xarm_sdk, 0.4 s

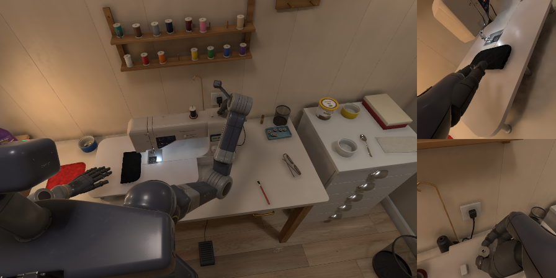R 555 -461 1063, 32 47 -82, 78 -62 -5, 7, tips 15 30 125, 16 61 126, 7 44 64, -10 42 58, -22 41 53. L 362 128 837, 18 -8 -98, -76 63 -19, 30, tips 56 -104 74, 27 -144 97, 4 -154 102, -18 -145 97, -39 -123 85. Base. Camera -173 -343 1749, 64 -5 -77, -12 -99 -4
right.set_servo_cartesian([554.7, -461.1, 1062.6, -176.4, -34.7, 49.5])
right.set_gripper_position(64)
right.move_thumb(14.9, 30.3, 124.6)
right.move_index(15.6, 60.8, 125.7)
right.move_middle(6.7, 44.3, 64.5)
right.move_ring(-9.7, 41.6, 57.8)
right.move_little(-21.6, 40.7, 52.6)
left.set_servo_cartesian([362.3, 128.2, 836.9, -169.1, 3.2, -129.1])
left.set_gripper_position(262)
left.move_thumb(55.8, -104.0, 74.3)
left.move_index(27.2, -143.5, 97.0)
left.move_middle(4.2, -153.5, 102.0)
left.move_ring(-17.7, -144.9, 97.4)
left.move_little(-39.5, -122.8, 85.0)
base.move(0.0, 0.0, 0.0)

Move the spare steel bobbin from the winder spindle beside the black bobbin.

right.set_servo_cartesian([554.9, -461.7, 1070.2, -176.5, -34.7, 49.6])
right.set_gripper_position(0)
right.move_thumb(15.5, 38.2, 122.7)
right.move_index(16.7, 53.2, 123.6)
right.move_middle(6.6, 44.2, 64.3)
right.move_ring(-9.9, 41.0, 58.3)
right.move_little(-21.3, 40.8, 52.6)
left.set_servo_cartesian([362.2, 128.3, 837.0, -169.1, 3.1, -129.1])
left.move_thumb(55.8, -104.2, 74.3)
left.move_index(27.1, -143.2, 97.4)
left.move_middle(4.2, -153.5, 102.1)
left.move_ring(-18.4, -144.1, 97.5)
left.move_little(-39.4, -122.7, 85.2)
